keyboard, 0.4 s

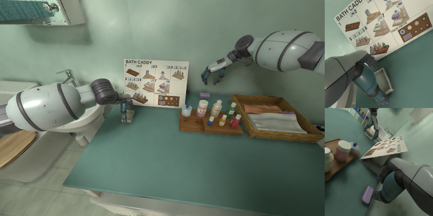R 322 380 693, 2 98 18, -99 0 10, 36, tips 21 30 153, 30 86 154, 5 86 155. L -211 485 510, 0 100 -1, -5 -1 -100, 110, tips 21 7 153, 30 -123 155, 6 -123 155. Base. Head -6 41. Camera 525, 0 66 75, 100 0 0

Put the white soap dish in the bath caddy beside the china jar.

R> a1 f35 w21 x1 L> f10
